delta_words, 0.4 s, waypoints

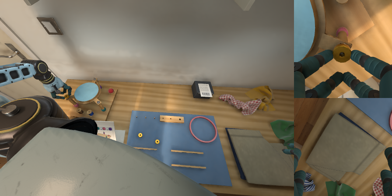R 542 428 6, 0 100 0, -52 0 85, 112, tips 19 -66 131, 19 66 131, -19 66 131, -19 -66 131. L -507 562 389, -5 100 5, -73 0 -69, 21, tips 18 17 131, 19 -20 131, -19 -6 131, -19 6 131. Base. Head 29 57. Camera 711, 0 84 54, 100 0 0

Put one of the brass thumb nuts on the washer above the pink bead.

R right 0 tipaway 0i500500500m500500500r500500500 L right 5 away 3 cw 19 close 14t500497498i500507498m500507497r500493497 E500499
